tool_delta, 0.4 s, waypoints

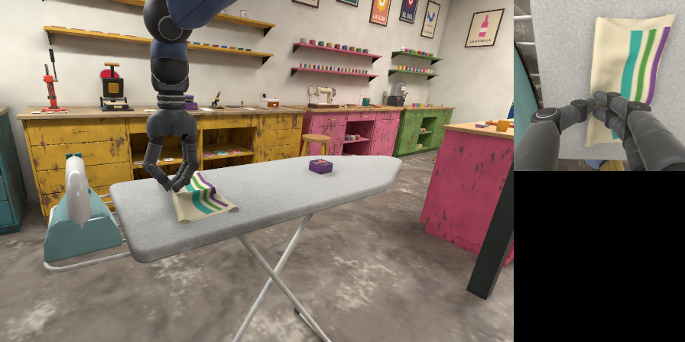R -188 240 612, -1 100 0, 85 1 52, 0, tips 0 -16 175, 15 -1 177, -15 -1 176. Camera 1167, 2 31 95, 100 -5 0

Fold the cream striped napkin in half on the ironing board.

R500485500500500500500t500510496i500492496m500495498
